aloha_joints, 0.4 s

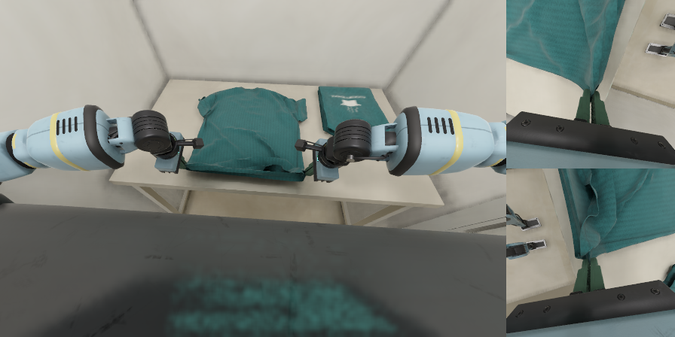R joints 107 45 -108 119 -112 63 -10, 441 -161 895, 21 13 -97, 98 -1 22, 2. L joints 91 56 -90 120 61 -82 -23, 441 266 894, 22 8 -97, -98 0 -22, 5. Torso joints 468. Base. Camera 142 5 1372, 53 4 -85, 7 -100 0
[1.588, 0.980, -1.565, 2.098, 1.059, -1.431, -0.394, 0.04, 1.863, 0.782, -1.893, 2.075, -1.959, 1.103, -0.182, 0.02, 0.468, 0.000, 0.000, 0.000]

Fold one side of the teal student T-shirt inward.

[1.555, 0.978, -1.582, 2.098, 1.059, -1.425, -0.388, 0.06, 1.846, 0.778, -1.930, 2.080, -1.961, 1.079, -0.167, 0.00, 0.467, 0.000, 0.000, 0.000]
